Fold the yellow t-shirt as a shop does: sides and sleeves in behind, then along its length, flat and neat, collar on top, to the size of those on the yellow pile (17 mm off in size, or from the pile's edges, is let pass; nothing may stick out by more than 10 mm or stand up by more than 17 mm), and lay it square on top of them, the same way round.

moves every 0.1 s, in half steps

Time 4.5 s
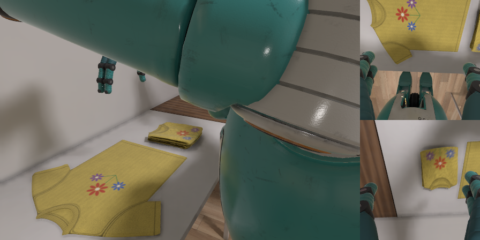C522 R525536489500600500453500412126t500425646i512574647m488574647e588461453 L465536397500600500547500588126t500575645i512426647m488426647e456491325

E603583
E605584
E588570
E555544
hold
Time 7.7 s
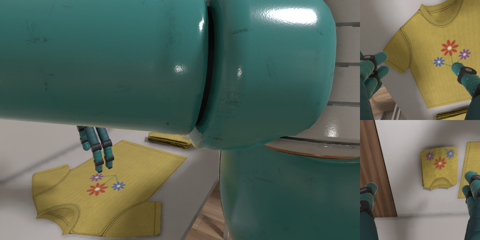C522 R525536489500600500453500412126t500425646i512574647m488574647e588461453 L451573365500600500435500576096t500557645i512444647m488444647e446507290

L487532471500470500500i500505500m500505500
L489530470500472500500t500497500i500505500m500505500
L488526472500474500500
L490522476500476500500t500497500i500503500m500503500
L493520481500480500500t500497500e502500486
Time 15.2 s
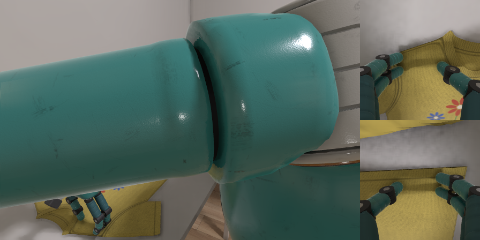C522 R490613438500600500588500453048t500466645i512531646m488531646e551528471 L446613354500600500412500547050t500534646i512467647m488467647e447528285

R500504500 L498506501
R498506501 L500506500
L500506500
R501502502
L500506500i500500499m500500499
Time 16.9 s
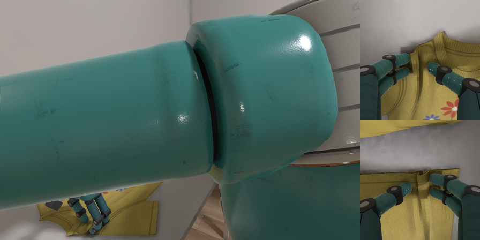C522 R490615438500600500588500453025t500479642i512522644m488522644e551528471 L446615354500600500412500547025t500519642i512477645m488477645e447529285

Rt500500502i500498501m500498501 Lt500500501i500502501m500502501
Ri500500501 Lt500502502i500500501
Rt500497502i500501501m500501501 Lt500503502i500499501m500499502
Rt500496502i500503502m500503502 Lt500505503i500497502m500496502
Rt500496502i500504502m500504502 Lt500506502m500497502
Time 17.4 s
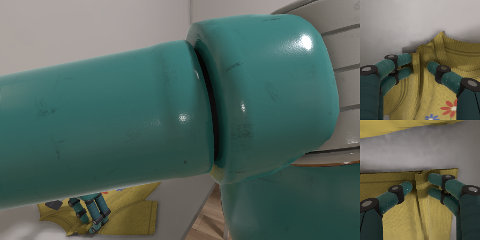C522 R490614438500600500588500453024t500479645i512520646m488520646e551528471 L446615355500600501412500547024t500520645i512479646m488479646e447528285

Ri500503501m500503501 Lt500503501i500500501m500500501
Rt500503500i500498500m500498500 Lt500498500i500502500
Rt500508498i500494499m500494499 Lt500493498i500505498m500504499
Rt500510497i500493498m500493498 Lt500490497i500506498m500506498
Lm500505499
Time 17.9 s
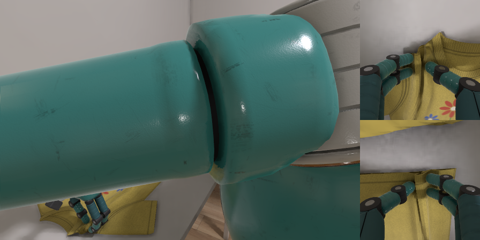C522 R490615438500600500588500453016t500484644i512517645m488517645e551528471 L446615354500600501412500547017t500516644i512482645m488482645e447528285

Rt500503500i500497500m500497500 Lt500497500i500502500
Rt500499501i500500501m500500501 Lt500501501m500500501
Rt500497501i500501501 Lt500503502i500499501m500499501
Rt500498501i500501501
Rt500498501m500501501 Li500499501m500498501
Ri500502501 Lt500502501i500499501
Rt500498501m500502501 Lt500503501
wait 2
Lm500498501
hold
R500504500t500498501 Lt500502501
Rt500499501
Rt500503499i500498500m500498500 Lt500497499i500503499m500502500
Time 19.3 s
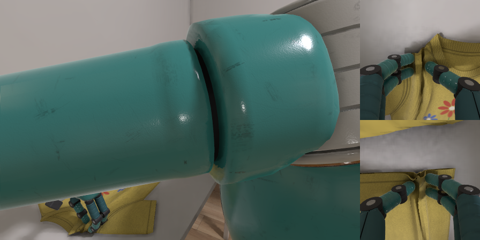C522 R490614438500600500588500453014t500484645i512515646m488515646e551528471 L446615355500600501412500547015t500516644i512484646m488483646e447528285

Rt500507498i500495499m500495499 Lt500491497i500507498m500506498
Rt500508497i500494498m500494498 Lt500488495i500510496m500509497
Rt500510497i500493498m500492498 L500504500t500486494i500512496m500511496
Rt500510496i500492497m500492497 Lt500487494i500511496m500511496
Rt500512494i500490496m500490496 Lt500486494i500511496m500512496
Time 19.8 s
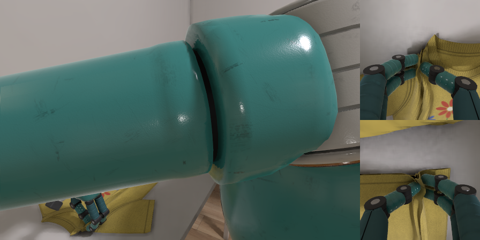C522 R490615438500600500588500453000t500492642i512509644m488509644e551528471 L446615355500600501412500547002t500508642i512490644m488489644e447529285

Rt500513494i500489496m500489496 Lt500486493i500512496m500512496
Rt500514493i500488496m500488496 L500504500t500485492i500512495
Rt500515492i500488495m500488495 Lt500485492i500513495m500513495
Ri500487495m500488495
Rt500516492m500488495
Lt500484492
hold
Ri500487494m500487494
Rt500517491
hold
Lm500514495
Ri500486494
L500502500
R497496504 L497496499i500513494e497490504
R496488505 L494490501
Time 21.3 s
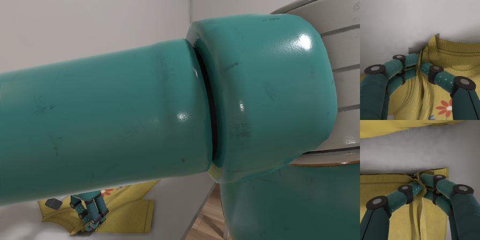C522 R490614438500600500588500453000t500494643i512508645m488507645e551528471 L445614355500600500412500547001t500508643i512491645m488490645e447528285

R493480504m500486494 L492482502t500483491i500514494
R490476503e496480500 L493476504m500514494
R491476505 L493476504
R491476505 L491476505
R491474505 L489474506
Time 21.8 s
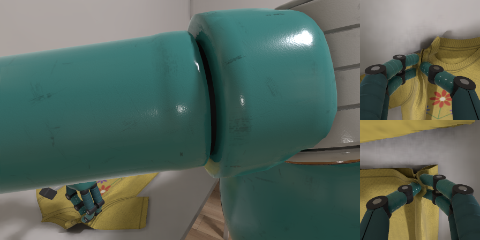C522 R487608439500600500588500453000t500493643i512507645m488507645e550524471 L443608356500600501412500547001t500508643i512491645m488490645e447524285

R491472505 L489472506
R491472505 L491472505
R491474505 L492474502
R493476504 L494476501
R493478504 L495478503
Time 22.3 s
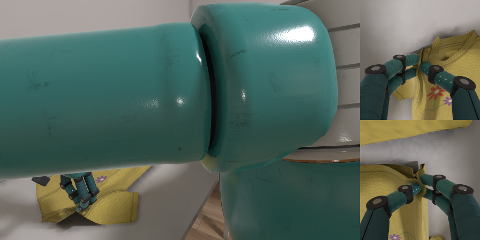C522 R485601440500600500588500453000t500493643i512507645m488507645e550521471 L441601356500600500412500547001t500508643i512491645m488490645e446520285

R494482501 L495482503
R496486500 L496486502
hold
hold
hold
hold
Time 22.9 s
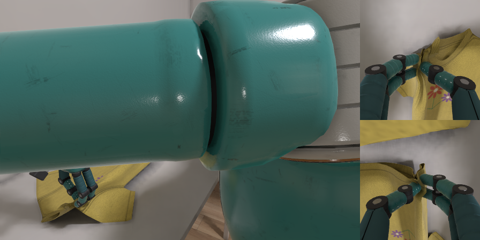C522 R484598440500600500588500453000t500493643i512507645m488507645e549519471 L441598357500600500412500547001t500508643i512491645m488490645e446519285

R495494503 L496494500
R491486505 L492486502
R488478506 L488480506
R488476506 L488478506
R486474507 L486474507
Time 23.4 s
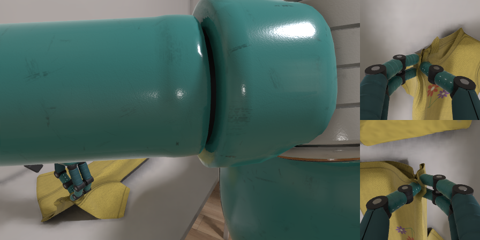C522 R481593442500600500588500453000t500493643i512507645m488507645e548518471 L438594358500600500412500547001t500508643i512491645m488490645e446517286

R484474508 L484472508
R482472509 L483470511
R482470509 L484470513
R484468508 L483470511
R486468507 L482468509
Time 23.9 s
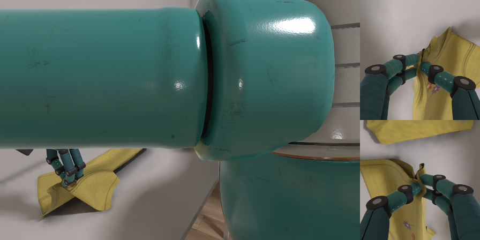C522 R477586444500600500588500453000t500493643i512507645m488507645e546514470 L434586361500600500412500547001t500508643i512491645m488490645e446514288

R484468508 L480466510
R482468509 L480466510
R484470508 L482470509
R484470508 L482472509
R487474509 L486474507
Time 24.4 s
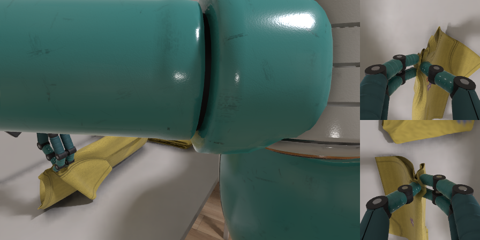C522 R473577446500600500588500453000t500493643i512507645m488507645e544511468 L429578363500600500412500547001t500508643i512491645m488490645e446510291

R488478506 L487476505
R488480508 L488480504
R490484507 L491484505
R496490505 L495490503
hold
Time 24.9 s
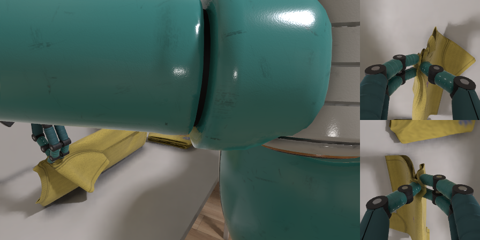C522 R470573448500600500588500453000t500493643i512507645m488507645e542509467 L426573365500600500412500547001t500508643i512491645m488490645e446508293

L500500500
hold
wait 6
R504506498 L505506497
R508514498501500502500 L509512495501500502500
R510516497502500504500 L511516494500500504500
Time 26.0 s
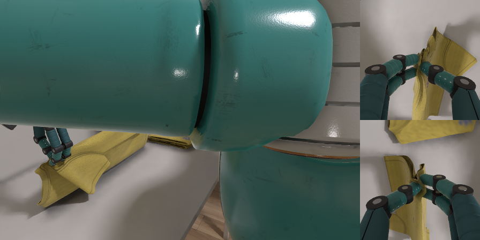C522 R471574448500600500589500453000t500493643i512507645m488507645e543510468 L427574364500600501412499547001t500508643i512491645m488490645e446509292

R511516494502500504500 L511516494502500504500
R512518492502500504500 L512520492502500504500
R513520491503500505500 L512522489503500505500
R516520492503500505500 L516522492503500505500
R517522493503500505500 L518522491503500505500
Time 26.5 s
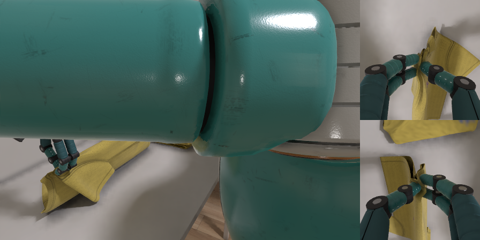C522 R474579446495600503588505454000t500493643i512507645m488507645e547511470 L430579362495600503412494547001t500508643i512491645m488490645e446510288

R519524493503500505500 L518524491503500505500
R520524492503500505500 L518524491503500505500
R520526492503500505500e518502509 L520524492503500505500
R520526490502500508500 L521524489504500507500e501502484
R520524490504500507500 L521524489504500507500e502502483
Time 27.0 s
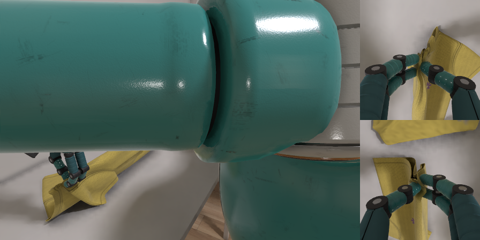C522 R479586443489599505588512454000t500493643i512507645m488507645e551513472 L436586360490599505412488547001t500508643i512491645m488490645e446512284

R524524490504500507500 L521524489504500507500e502506483
R522524491505500509500 L519524488505500509500
R524526490504500507500 L520526487504500507500
R521524489504500507500 L521524489504500507500
R520524487505500509500 L520524490505500509500
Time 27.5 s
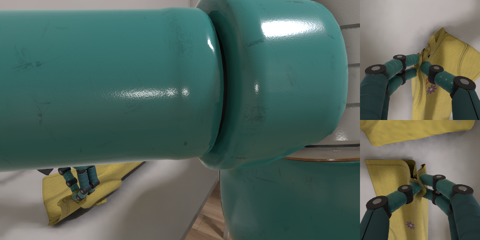C522 R486593440482598510587521455000t500493643i512507645m488507645e556515474 L441593357482598510414479546001t500508643i512491645m488490645e447515280

R520522487505500509500 L519524488505500509500
R523522488505500509500 L520522487505500509500
R522520491505500509500 L521520489505500509500
R521520489504500507500 L521518489505500509500
R518518491504500507500 L520518490504500507500
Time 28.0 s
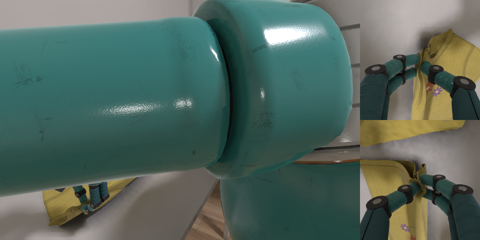C522 R491599437474596514585529456000t500493643i512507645m488507645e560519475 L447599354473595514416470545001t500508643i512491645m488490645e448519276

R519518493504500507500 L520518490504500507500
R517516493504500507500t500518490 L516518492504500507500
R516516492504500507500 L516516492504500507500
R514514493504500507500 L514514493504500507500
R512512494503500505500 L511510494503500505500
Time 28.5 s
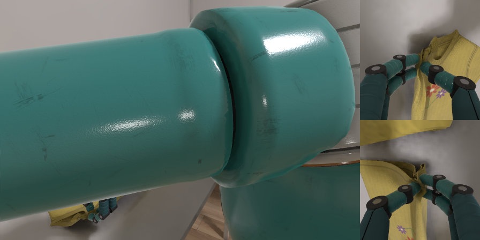C522 R495603435468593517583536457000t500493643i512507645m488507645e563523476 L451603351468593517418463543001t500508643i512491645m488490645e448523274

L507506496
hold
hold
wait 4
R504504498501500502500 L504502498501500502500
R507506496 L507504496
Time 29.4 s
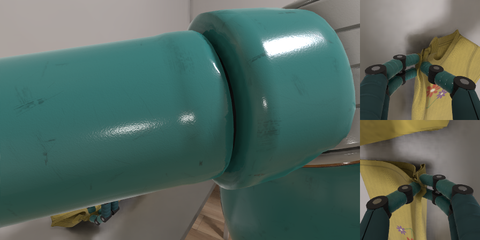C522 R496603435467593518582538457000t500493643i512507645m488507645e564524476 L452603351467593518418462543001t500508643i512491645m488490645e449524274

R509508495501502502500 L512508496501500502500e499502503
R509508495502500504500e503502501 L512510496502500504500
R511510494 L511510494
R511508494502500504500 L510510493501500502500
R514510493 L514510493501500502500
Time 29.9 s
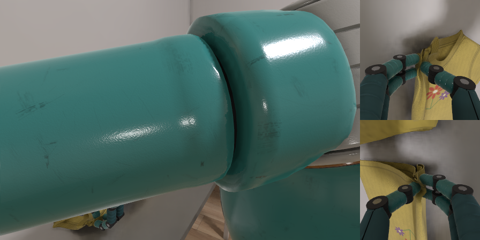C522 R498606434465592519581540458000t500493643i512507645m488507645e564526476 L454606350465592519419460543001t500508643i512491645m488490645e449526274

R514510493501500502500 L515510494502500504500
R514510493501500502500 L514510493
R514512493501500502500 L513512491501500502500
R513512491501500502500 L513510491
R515510490501500502500 L516510492501500502500
